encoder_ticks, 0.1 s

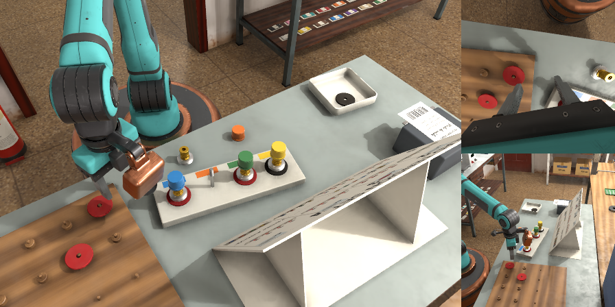R joints 50 0 106 1 74 -47, 437 -447 62, 0 1 -100, 6 100 1, 64. Camera 866 -693 664, -36 54 -76, 83 55 -1
2619,2046,3256,2054,2892,1517,64

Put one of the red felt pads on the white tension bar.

2666,2074,3225,2048,2891,1443,64
